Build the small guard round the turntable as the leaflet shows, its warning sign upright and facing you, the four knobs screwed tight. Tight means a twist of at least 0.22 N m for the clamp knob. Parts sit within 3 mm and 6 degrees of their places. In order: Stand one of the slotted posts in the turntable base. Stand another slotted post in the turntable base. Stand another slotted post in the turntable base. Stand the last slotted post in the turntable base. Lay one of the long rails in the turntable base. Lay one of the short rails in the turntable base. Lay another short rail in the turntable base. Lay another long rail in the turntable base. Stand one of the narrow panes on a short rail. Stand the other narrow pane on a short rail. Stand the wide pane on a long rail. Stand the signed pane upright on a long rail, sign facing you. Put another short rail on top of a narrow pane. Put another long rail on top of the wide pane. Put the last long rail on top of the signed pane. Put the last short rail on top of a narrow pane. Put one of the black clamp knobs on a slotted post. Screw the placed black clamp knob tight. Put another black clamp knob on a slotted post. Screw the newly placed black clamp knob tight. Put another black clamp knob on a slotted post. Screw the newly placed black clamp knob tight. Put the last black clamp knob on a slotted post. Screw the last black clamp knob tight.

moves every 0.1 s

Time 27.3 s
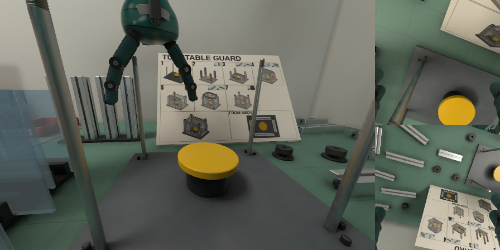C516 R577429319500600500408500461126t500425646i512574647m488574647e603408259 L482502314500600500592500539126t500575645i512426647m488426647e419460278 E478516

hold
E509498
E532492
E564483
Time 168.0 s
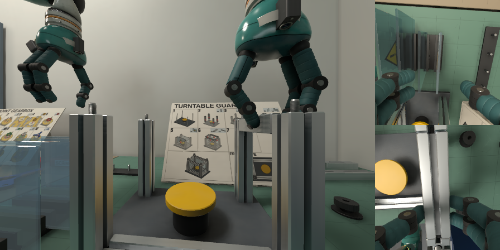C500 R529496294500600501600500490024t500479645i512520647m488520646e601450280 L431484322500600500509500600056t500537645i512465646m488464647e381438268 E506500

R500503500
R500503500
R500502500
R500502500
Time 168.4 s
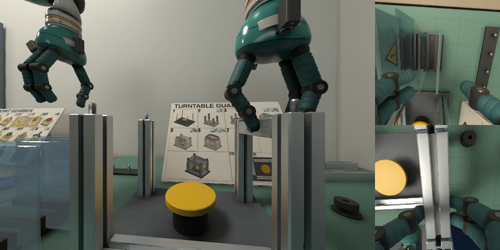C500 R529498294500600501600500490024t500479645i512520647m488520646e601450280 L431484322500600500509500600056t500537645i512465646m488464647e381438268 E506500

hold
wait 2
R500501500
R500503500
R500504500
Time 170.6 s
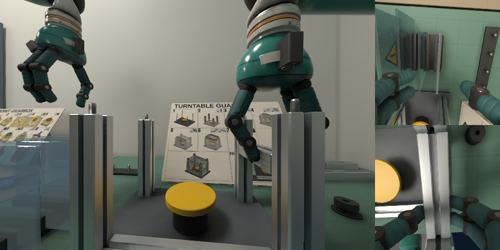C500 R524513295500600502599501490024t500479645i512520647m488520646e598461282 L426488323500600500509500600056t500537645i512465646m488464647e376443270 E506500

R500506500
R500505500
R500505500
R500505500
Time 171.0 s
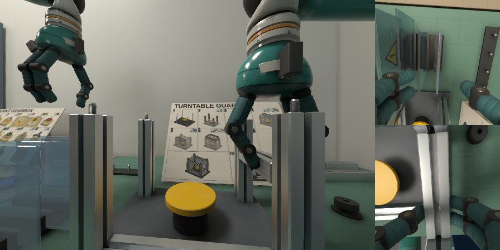C500 R529511294500600501600501490024t500479645i512520647m488520646e603458281 L431484322500600500509500600056t500537645i512465646m488464647e381438268 E506500

R500506500
R500506500
R500505500t500525489m500480492
R500504500
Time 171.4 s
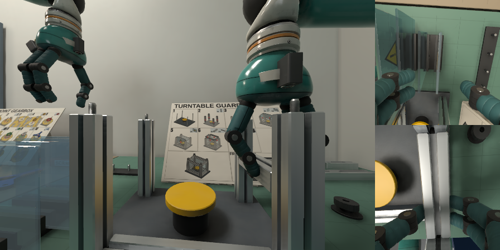C500 R529514294500600501600501490024t500479645i512520647m488520646e603459282 L431484322500600500509500600056t500537645i512465646m488464647e381438268 E506500

R500504500
R500505500
R500506500
R500506500
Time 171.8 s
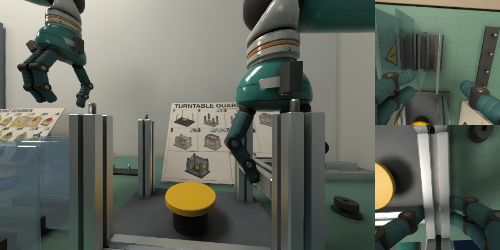C500 R529516294500600501600501490024t500479645i512520647m488520646e603461282 L431484322500600500509500600056t500537645i512465646m488464647e381438268 E506500

R500505500
R500505500
R500505500
R500505500e500499500
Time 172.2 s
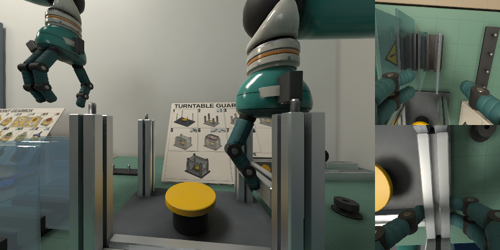C500 R529518294500600502600501490024t500479645i512520647m488520646e603462282 L431484322500600500509500600056t500537645i512465646m488464647e381438268 E506500

R500505500
R500505500
R500506500
R500506500
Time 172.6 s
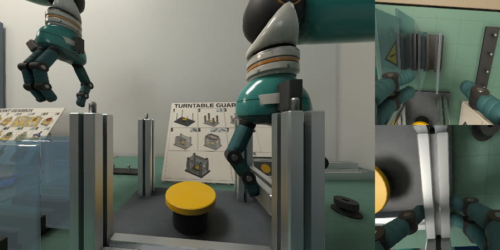C499 R529520293500600501600501490024t500479645i512520647m488520646e603462281 L431484321500600500509500600056t500537645i512465646m488464647e381438267 E506500

R500505500
R500505500
R500506500
R500506500
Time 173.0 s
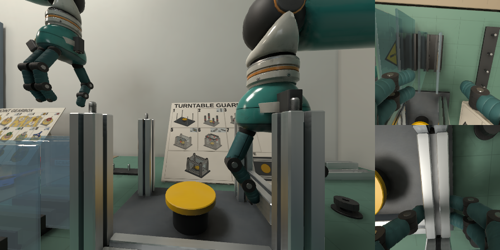C499 R529523293500600501600501490024t500479645i512520647m488520646e603464281 L431484321500600500509500600056t500537645i512465646m488464647e381438267 E506500

R500505501
R500505501
R500506500
R500506500
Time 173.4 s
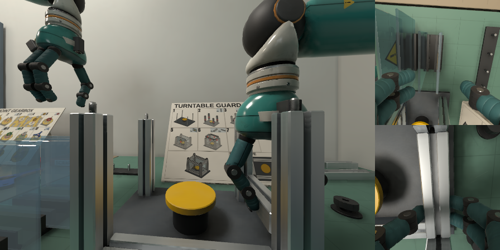C499 R529526293499600502600501490024t500479645i512520647m488520646e603465281 L431484321500600500509500600056t500537645i512465646m488464647e381438267 E506500

R500506500
R500506500
R500506500
R501505500
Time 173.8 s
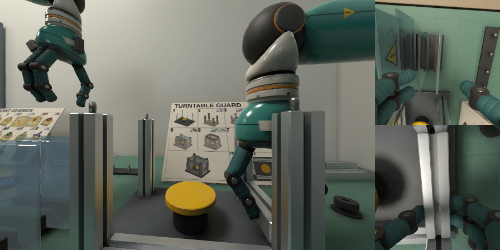C499 R529529293500600501600501490024t500479645i512520647m488520646e603467281 L431484321500600500509500600056t500537645i512465646m488464647e381438267 E506500

R501505500
R500505500
R500505500
R500505500
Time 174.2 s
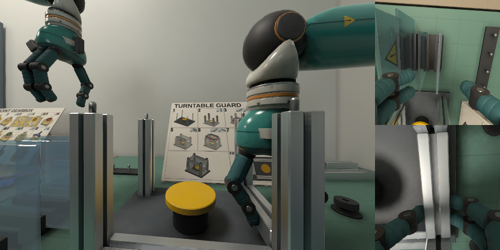C499 R529531293500600502600501490024t500479645i512520647m488520646e603469281 L431484321500600500509500600056t500537645i512465646m488464647e381438267 E506500

R500506500
R501506500
R501506500
R500506500
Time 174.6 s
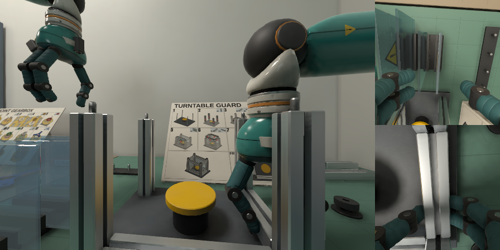C499 R529533293499600502600501490024t500479645i512520647m488520646e603470281 L431484321500600500509500600056t500537645i512465646m488464647e381438267 E506500

R500506500
R500505500
R500500500
hold
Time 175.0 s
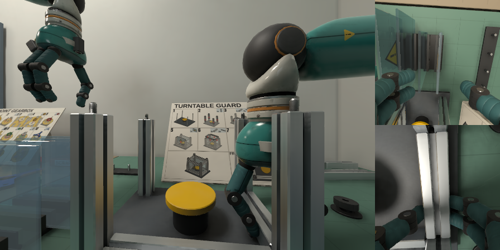C499 R529534293500600502600500490024t500479645i512519646m488519646e603471282 L431484321500600500509500600056t500537645i512465646m488464647e381438267 E506500

hold
hold
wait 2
R501500500t500515495i500487496m500487496
Rt500503499i500498499m500498499
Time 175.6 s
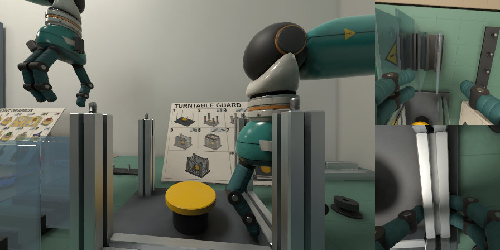C499 R529534293500600502600501490025t500478645i512519647m488520646e603471281 L431484321500600500509500600056t500537645i512465646m488464647e381438267 E506500

Rt500499500i500501500m500501500
Rt500498500i500503500m500503500
Rt500497500i500503500m500503500
Rt500494500i500508500m500507500
Rt500492500i500508500m500507500
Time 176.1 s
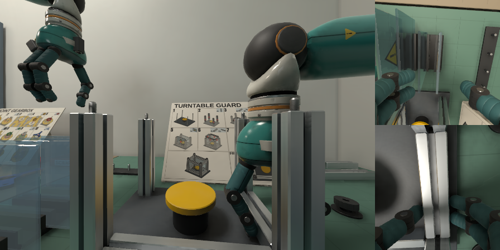C499 R529534293500600502600501490033t500474645i512524647m488524646e603471281 L431484321500600500509500600056t500537645i512465646m488464647e381438267 E506500

Rt500495500m500506500
Rt500498500
hold
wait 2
R500499500
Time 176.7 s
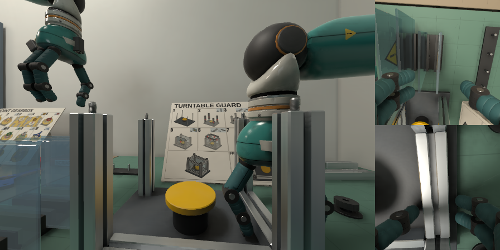C499 R529534293500600502600501490044t500469645i512530647m488530646e603471281 L431484321500600500509500600056t500537645i512465646m488464647e381438267 E506500

R499495499
R500490500
R501486500
R503484500
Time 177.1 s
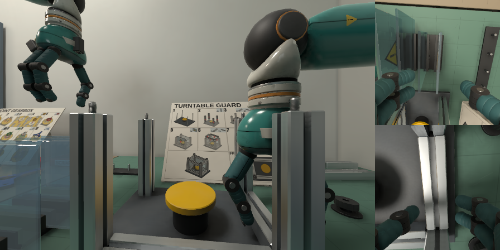C499 R530530293500600502600501490044t500469645i512530647m488530646e603469281 L431484321500600500509500600056t500537645i512465646m488464647e381438267 E506500

R506484500
R513487499
R523491498
R532495497
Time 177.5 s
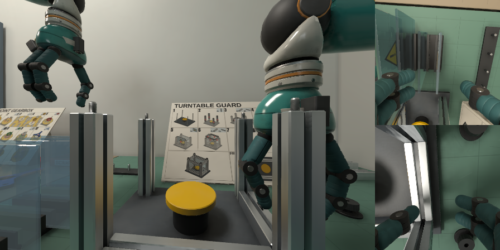C500 R536528292499600502600501490044t500469645i512530647m488530646e607469277 L429487321500600500509500600056t500537645i512465646m488464647e379442267 E506500

R539497496
R542497496
R543498497e529491463
R542499497e526490462
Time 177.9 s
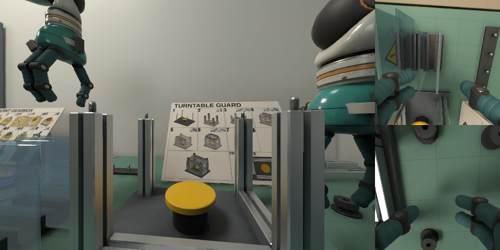C499 R556523290499600502600501490044t500469645i512530647m488530646e623462262 L431484321500600500509500600056t500537645i512465646m488464647e381438267 E506500

R542498497e523491461
R543498497e521492459
R544499497e518492459
R545499497e514490459
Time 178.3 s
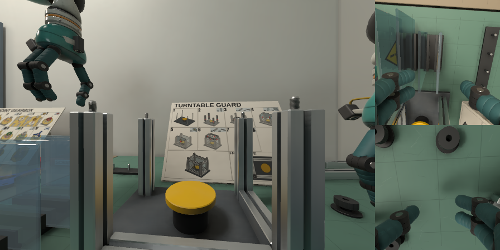C499 R575522289499600502600501490044t500469645i512530647m488530646e632459244 L431483321500600501509499600056t500537645i512465646m488464647e381438267 E506500

R545499496
R544501496
R543498498
R543499498
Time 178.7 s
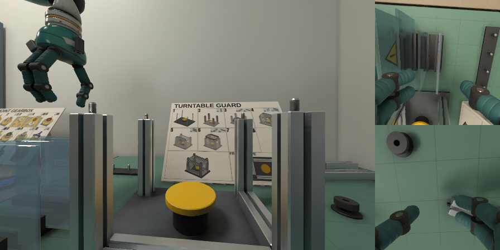C499 R594522288499600502600501490044t500469645i512530647m488530646e636454227 L431484321500600500509500600056t500537645i512465646m488464647e381438267 E506500

R543499497
R543499497
R544498497499500499500
R544498497
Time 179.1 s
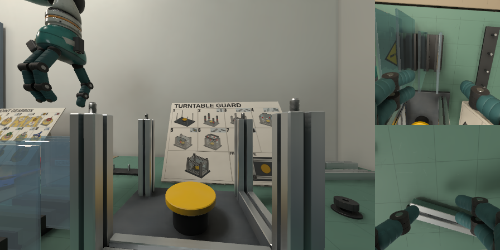C499 R613522286500600501600500490044t500469645i512530647m488530646e636451217 L431484321500600500509500600056t500537645i512465646m488464647e381438267 E506500

R543499497
R543500498
R543499499
R542498498
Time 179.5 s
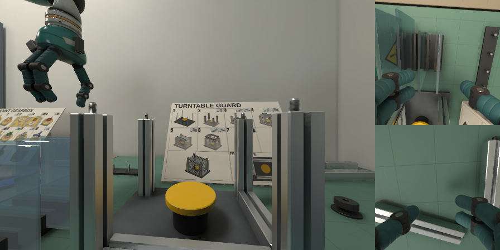C499 R632521285500600501600501490044t500469645i512530647m488530646e635449212 L431484321500600500509500600056t500537645i512465646m488464647e381438267 E506500

R542498496
R542498496
R538499497
R531502498
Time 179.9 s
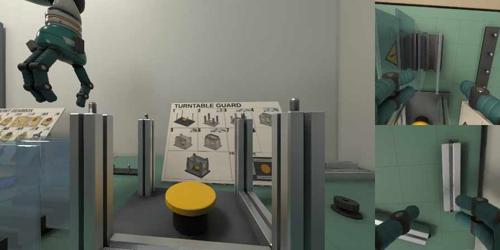C499 R649521284500600501600500490044t500469645i512530647m488530646e635449211 L431484321500600500509500600056t500537645i512465646m488464647e381438267 E506500

R522507499
R513512500
R505515500
R500515500
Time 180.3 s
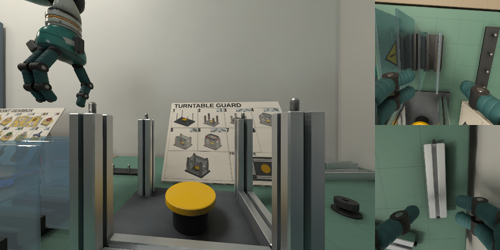C499 R654526284500600501600500490044t500469645i512530647m488530646e636450213 L431484321500600500509500600056t500537645i512465646m488464647e381438267 E506500

R499512499
R500508499
R500504500
hold
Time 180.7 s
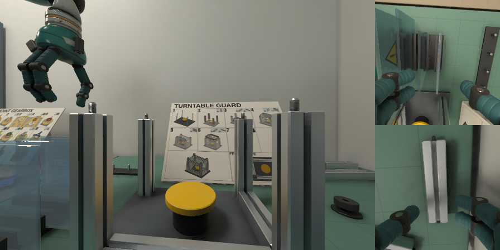C499 R654529283500600501600500490044t500469645i512530647m488530646e636451213 L431484321500600500509500600056t500537645i512465646m488464647e381438267 E506500

hold
hold
R500502500
R499504500
R499505500
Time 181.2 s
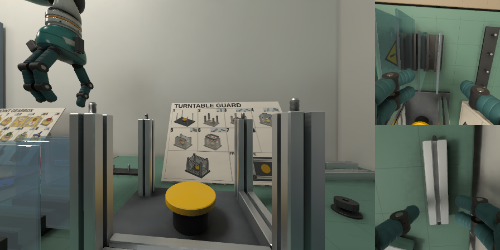C499 R654530284500600501600500490044t500469645i512530647m488530646e636451213 L431484321500600500509500600056t500537645i512465646m488464647e381438267 E506500

R499505500499500500500
R500506500
R500506500
R499506499
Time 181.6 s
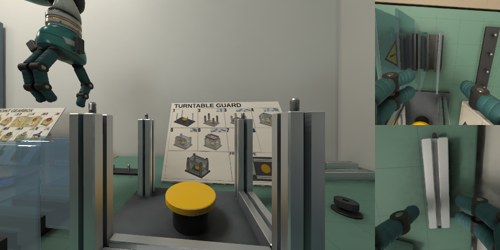C499 R654533283500600500600500490044t500469645i512530647m488530646e636452214 L431484321500600500509500600056t500537645i512465646m488464647e381438267 E506500

R499505499
R500505499
R500506500
R500506500
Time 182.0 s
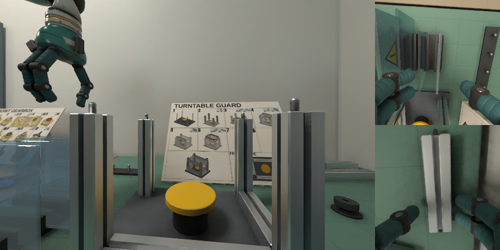C499 R654535283500600500600500490044t500469645i512530647m488530646e636452215 L431484321500600500509500600056t500537645i512465646m488464647e381438267 E506500

R500506500
R500505500
R500505500
hold
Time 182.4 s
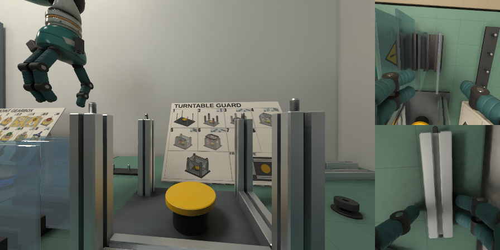C499 R654538283500600500600500490044t500469645i512530647m488530646e636453215 L431484321500600500509500600056t500537645i512465646m488464647e381438267 E506500

R500501500
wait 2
Rt500505500i500495500m500496500
hold
Ri500495500m500496500
